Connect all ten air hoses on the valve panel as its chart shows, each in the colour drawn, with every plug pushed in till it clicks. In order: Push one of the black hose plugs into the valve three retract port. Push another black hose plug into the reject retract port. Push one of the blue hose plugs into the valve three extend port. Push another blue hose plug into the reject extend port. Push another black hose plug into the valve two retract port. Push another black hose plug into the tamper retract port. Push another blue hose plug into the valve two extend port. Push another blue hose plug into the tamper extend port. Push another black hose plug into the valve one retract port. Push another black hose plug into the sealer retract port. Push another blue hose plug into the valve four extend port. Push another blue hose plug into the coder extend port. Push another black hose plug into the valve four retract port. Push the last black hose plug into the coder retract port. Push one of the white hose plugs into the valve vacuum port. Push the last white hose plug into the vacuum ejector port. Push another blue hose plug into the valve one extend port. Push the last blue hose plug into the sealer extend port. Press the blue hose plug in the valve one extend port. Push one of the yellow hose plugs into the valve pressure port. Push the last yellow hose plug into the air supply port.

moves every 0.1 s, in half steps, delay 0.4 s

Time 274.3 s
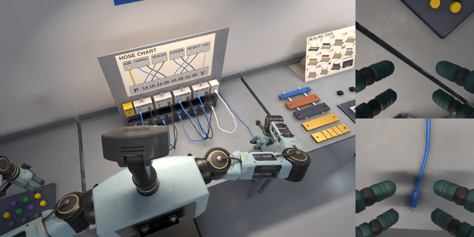C552 R608771405499600501592500539035t518474610i519526610m481526610r481474610e598685336 L344726339508599512414501551040t519528613i519472613m481472612r481528612e360670259

R501524499t500505500i500495500m500495500r500505500e498490523
Rt500505500i500495500m500495500r500505500e499492516
Rt500505500i500495500m500496500r500505500
R501508499t500505500i500495500m500496501r500504501
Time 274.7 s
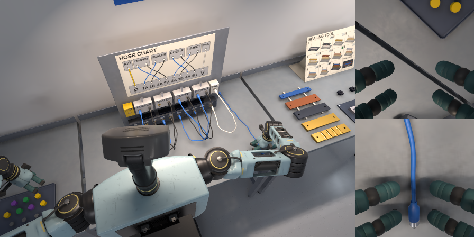C552 R611781403500600502599500515025t518479609i519521609m481521609r481479609e598685339 L344726339508599512414501551040t519528613i519472613m481472612r481528612e360670259

Rt500505500i500495500m500496501r500504501
Rt500504501i500496501m500501501r500499501
Rt500504501i500496501
Rt500505501i500496501
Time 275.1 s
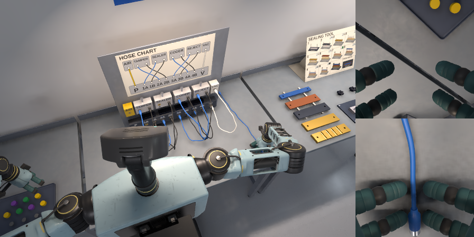C552 R610783403500600502599500514013t518486609i519515609m481515608r481485608e597684342 L343726339508599512414501551040t519528613i519472613m481472612r481528612e360671259

Rt500505500i500495500
Rt501500500i500499500
Rt500503498i500495497m500495498r500505498
Rt500506495i500490493m500490494r500510494
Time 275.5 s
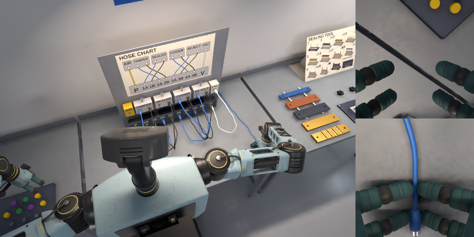C552 R610783403500600501599500514002t518492609i519510609m481514608r481487608e597684343 L343726339508599512414501551040t519528613i519472613m481472612r481528612e360671259

Rt500508493i500487489m500487491r500513491
Rt500508494i500487490m500488492r500512492
Ri500488491
Rt500507495
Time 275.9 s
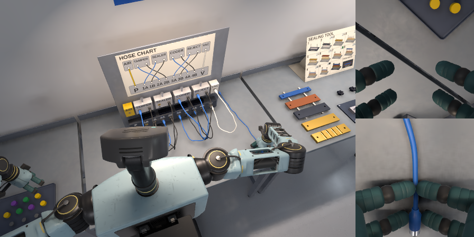C552 R610783403500600502599500514000t519493609i519509609m481514608r481486608e597684342 L343726339508599512414501551040t519528613i519472613m481472612r481528612e360671259

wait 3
R499482499
R497460497501496501500
R484434488500482503500
R466422475499462504500
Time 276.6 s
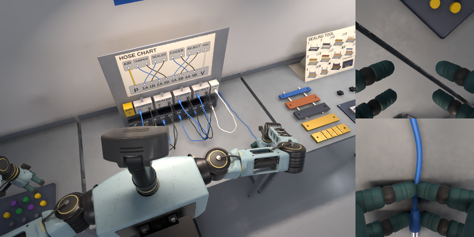C552 R611784403500600502599500514000t519494608i519508608m481512607r481488607e597684342 L344726339508599512414501551040t519528613i519472613m481472612r481528612e360671259

R443428462496440507500
R425442451495420509500
R414458446493410510500
R408466444491404510500e496490456
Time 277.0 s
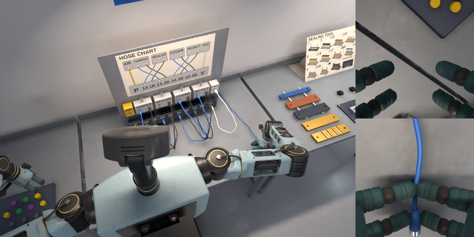C552 R610779403499600502599501516000t519494608i519508608m481512607r481488607e598683339 L344726339508599512414501551040t519528613i519472613m481472612r481528612e360671259

R401470443489404509500
R392472440489404509500
R377478440488404508500
R361484439486406506500e500488508
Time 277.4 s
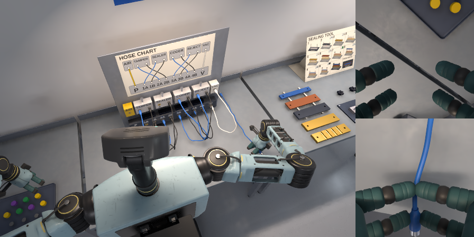C552 R600769397495600499586504551000t519494608i519508608m481512607r481488607e598681329 L344726339508599512414501551040t519528613i519472613m481472612r481528612e360671259

R347492440486412504500e504494531
R338500443486420504500e506500556
R331504455487426502500e504506600
R324508468489428501500e495516646
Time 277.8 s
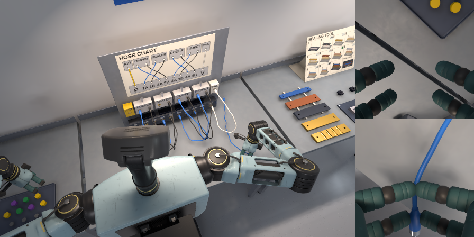C552 R583765387494599491549511587000t519494608i519507608m481512607r481488607e598678324 L344726339508599512414500551040t519528613i519472613m481472612r481528612e360670259

R321508481489430501500
R318508487490430499500
R320508475490430499500
R325508455493430499500
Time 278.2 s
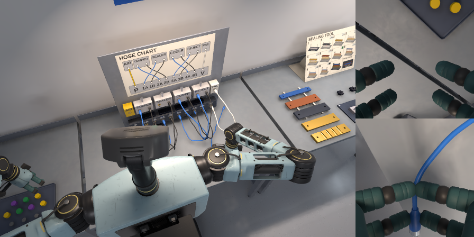C552 R559765378500598482506518598000t519494608i519507608m481512607r481488607e598678331 L344726339508599512414500551040t519528613i519472613m481472612r481528612e360670259

R333508425493430499500
R342508403493432499500e312546664
R342508406493436499500e288546637
R339506425494442497500
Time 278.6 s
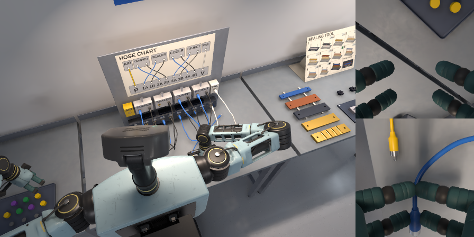C552 R531766376509597478469523592000t519494608i519507608m481512607r481488607e591681364 L344726339508599512414500551040t519528613i519472613m481472612r481528612e360670259

R332502456494450497500
R326498484496460499500
R326496508497472500500
R328494523499480501500
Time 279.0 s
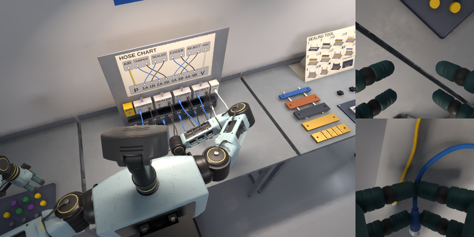C552 R502768362521596480436529571000t519494608i519507608m481512607r481488607e564688392 L344726339508599512414500551040t519528613i519472613m481472612r481528612e360670259

R329492532499484501500
R329492537499486501500
R329492543499484501500e354500452
R336492551499480501500e358496439
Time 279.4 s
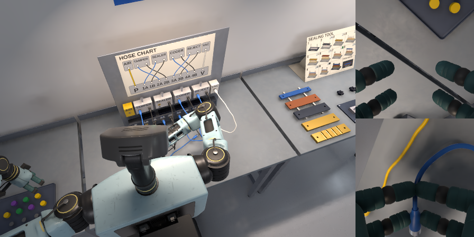C552 R479768359527595483424532556000t519494608i519507608m481512608r481489607e530694400 L343726339508599512414501551040t519528613i519472613m481472612r481528612e360670259

R363488568500462500500e368486435
R400486587500440497500
R454486602500420494500
R501486609501410493500
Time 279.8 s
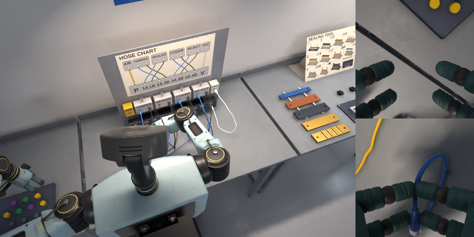C552 R448768366530594484419534548000t519494608i519507608m481512608r481489607e506696396 L343726339508599512414501551040t519528613i519472613m481472612r481528612e360670258

R537486614502406491500
R557488622504410490500
R569496635502426491500e544472537
R575502643504446493500e552476538
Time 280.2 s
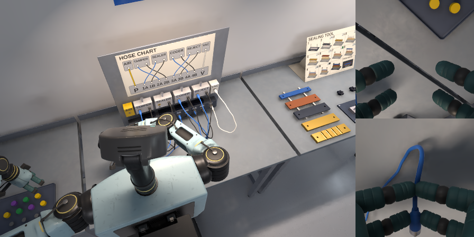C552 R433766377535593491411536526000t519495608i519507608m481512608r481489607e488694386 L343726339508599512414501551040t519528613i519472613m481472612r481528612e360670258

R577506645e550484534
R576508633503486497500
R569506608501494499500
R559504578
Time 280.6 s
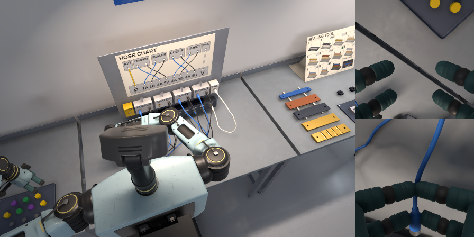C552 R440765397539591509410540482000t519495608i519507608m481512608r481489607e491690389 L344726339508599512414501551040t519528613i519472613m481472612r481528612e360670258

R539500543
R522498520
hold
hold
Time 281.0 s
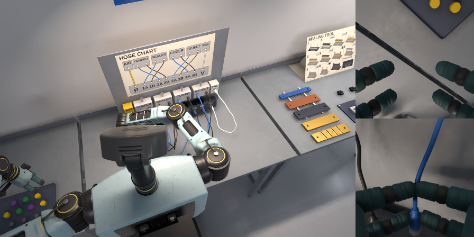C552 R452766420540591515414542471000t519495608i519507608m481512608r481489607e499688394 L344726339508599512414501551040t519528613i519472613m481472612r481528612e360670258

hold
hold
hold
hold
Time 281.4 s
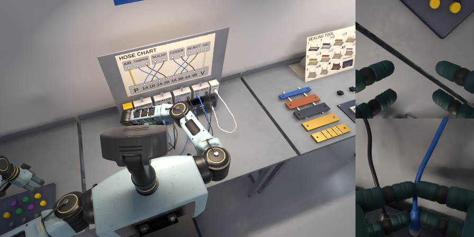C552 R455766424539591516415542470000t519495608i519507608m481512608r481489607e502688396 L343726339508599512414501551040t519528613i519472613m481472612r481528612e360670258

R506500497
hold
hold
R504498498
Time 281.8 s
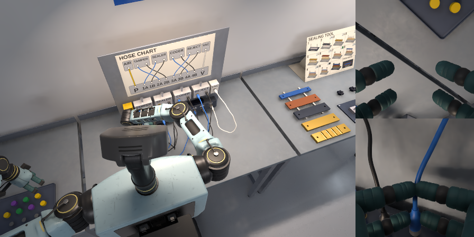C552 R455766425540590516415543470000t519495608i519507608m481512608r481489607e502688396 L343726339508599512414501551040t519528613i519472613m481472612r481528612e360670258

hold
hold
hold
R499500504
R495500509
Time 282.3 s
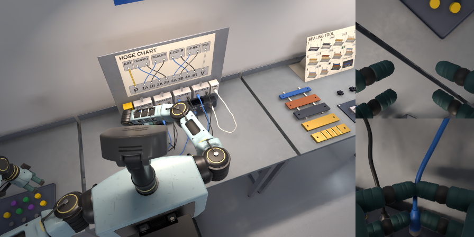C552 R456767424540590516415543470000t519495607i519507608m481512608r481489607e503688396 L343726339508599512414501551040t519528613i519472613m481472612r481528612e360670258

R491500516
R493498520
R493498520
R495496520
R495498520t500507495
R496498523
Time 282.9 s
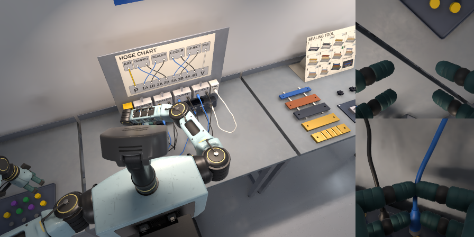C552 R455767426540590516415543470000t519495607i519507608m481512608r481489607e501688395 L343726339508599512414501551040t519528613i519472613m481472612r481528612e360670258

R494500524
R496500523
hold
hold
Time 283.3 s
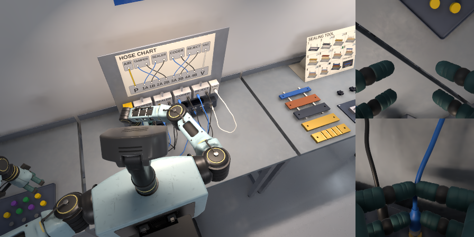C552 R454766428540590516415543470000t519495607i519507608m481512608r481489607e499689394 L344726339508599512414501551040t519528613i519472613m481472612r481528612e360670258

R502500507
R504500501
R503500500
hold
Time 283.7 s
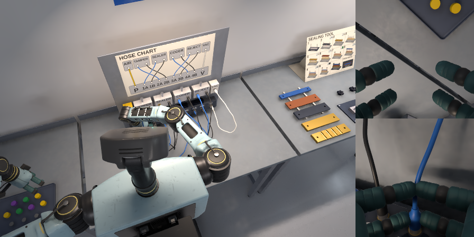C552 R453766430540590516415543470000t519495607i519507608m481512608r481489607e497690393 L344726338508599513414500551040t519528613i519472613m481472612r481528612e360671259

hold
hold
hold
Rt500502498i500494495m500493495r500507496
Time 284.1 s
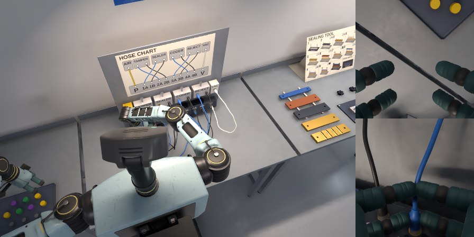C552 R453766430539590516415543470000t519495607i519507608m481512608r481489607e498690393 L344726339508599512414501551040t519528613i519472613m481472612r481528612e360671259

Rt500492500i500504499m500501499r500498499
Rt500487501i500512501m500507501r500492501
Rt500486502i500513501m500508501r500491502
Ri500511501m500508501r500492502
R506498497i500505501m500503501r500497501
Rt500499500i500501500
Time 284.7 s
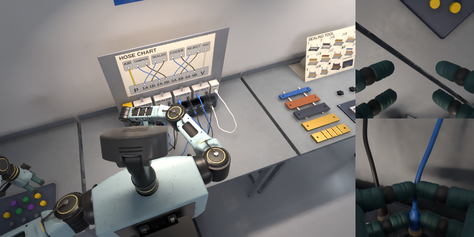C552 R453766430539590516415543470000t519494607i519508608m481512608r481488607e498690394 L344726339508599512414501551040t519528613i519472613m481472612r481528612e360671259

hold
hold
hold
R494482492t500495501i500505501m500505501r500495501
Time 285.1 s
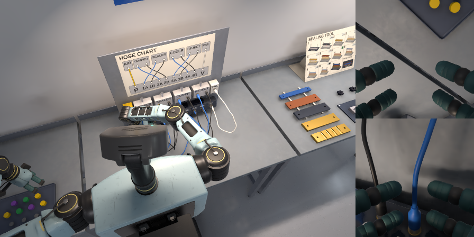C552 R453767430540590516415543470025t519480609i519521609m481521609r481479609e498690393 L343726339508599512414501551040t519528613i519472613m481472612r481528612e360670258

R484468482500496500500t500492504i500508504m500508504r500492504
R466466464503476494500m500507503
R448478445507452490500e464478483
R431498427509432487500
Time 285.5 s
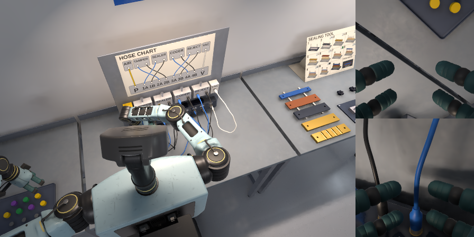C552 R453766430540590516415543470024t519480609i519520609m481520609r481480609e498690394 L343726339508599512414501551040t519528613i519472613m481472612r481528612e360670258

R423508418507428490500i500501500r500499500
R420490409496456504500
R424462405483494522500
R436434413472532537500
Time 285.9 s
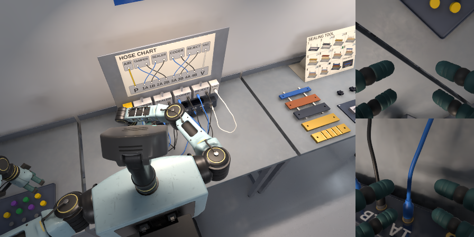C552 R449762426540589521419545462039t519472613i519528613m481527612r481472613e496687393 L344726339508599512414501551040t519528613i519472613m481472612r481528612e360670258

R451422423470556545500
R467416432473570548500e545472530
R484418429477578547500e561472536
R509426409485580538500e564476536
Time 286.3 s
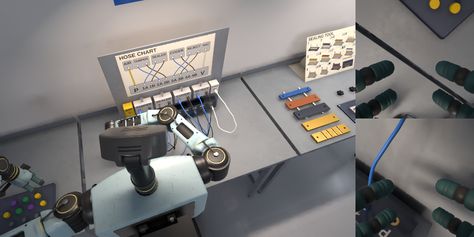C552 R437762414534588533434547442040t519472613i519528613m481528612r481472613e490685389 L343726339508599512414501551040t519528613i519472613m481472612r481528612e360670258

R537442388490578523500e561480531
R570468375496564502500e548490522
R597494372498548482500e529494513
R616518381498532469500
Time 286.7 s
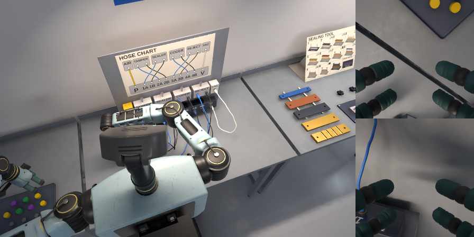C552 R428749400515598510409518463040t519472613i519528613m481528612r481472613e496681393 L343726339508599512414501551040t519528613i519472613m481472612r481528612e360670258

R631534397497518465500
R642550435497500476500
R650562477497482492500
R650572522495464509500
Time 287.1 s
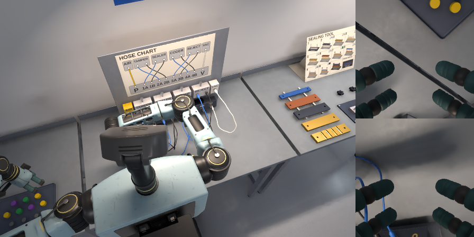C552 R436743382510599503401510498040t519472613i519528613m481528612r481472613e504679398 L344726339508599512414501551040t519528613i519472613m481472612r481528612e360670258

R646576553494452522500e679510513
R638578571490446529500e699506494
R629574575490446532500e698502471
R605562563490454526500
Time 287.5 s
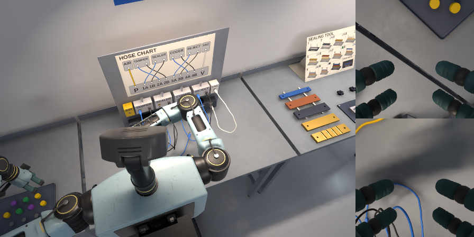C552 R457749370523597503403523501040t519472613i519528613m481528612r481472613e512681400 L343726339508599512414501551040t519528613i519472613m481472612r481528612e360671258

R579546550494466519500
R547526529498480511500
R525512514
hold
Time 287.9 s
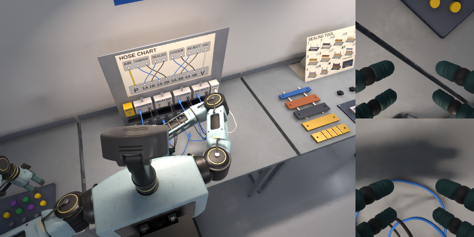C552 R478762380509600502404509474040t519472613i519528613m481528612r481472613e542683401 L344726339508599512414501551040t519528613i519472613m481472612r481528612e360670259

R503500500500498500500
R503500500
hold
hold
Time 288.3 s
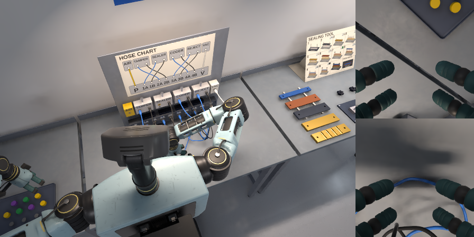C552 R488768386500600500409500460040t519472613i519528613m481528612r481472613e558683396 L344726339508599512414501551040t519528613i519472613m481472612r481528612e360670258

hold
R499522499t500507496i500493496m500498497r500507496
R494546500
R493568502t500502498i500498498m500497498r500502498
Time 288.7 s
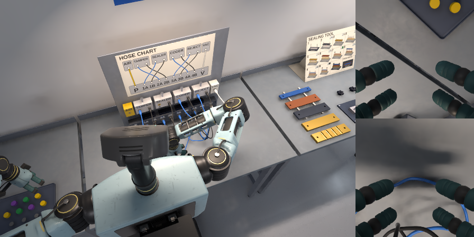C552 R488768386500600500409500459040t519472613i519528613m481528612r481472613e558683396 L343726339508599512414501551040t519528613i519472613m481472612r481528612e360670259

R496576502t500502499i500497499m500496499r500503499
R507566493500502500500m500496500
R523548480500504500500t500501499i500499499m500499499r500501499
R542528465t500503499i500496498m500497498r500504498
R557512455501506501500t500501500i500499500m500498500r500501500e544500481
